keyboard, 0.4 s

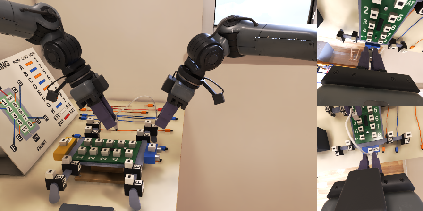R 9 342 720, -48 88 5, 11 0 99, 13. L -123 342 715, 51 86 -6, 12 0 99, 13. Base. Camera 504, 0 38 92, 100 0 0

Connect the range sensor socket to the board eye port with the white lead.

R> x13 L> x12 B -10 0 0.0
